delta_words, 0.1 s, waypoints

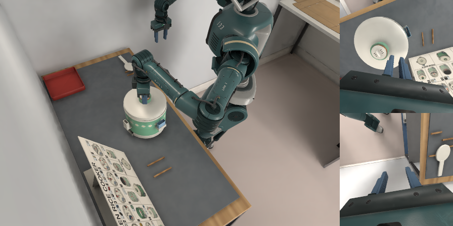R -11 894 1229, 0 100 0, -82 -1 -58, 49. L -66 789 670, 0 100 0, 2 0 -100, 15. Base. Camera 1046, 4 79 61, 100 -5 0

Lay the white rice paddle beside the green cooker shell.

R right 1 tipaway 0 L right 1 tipaway 0 B500501487
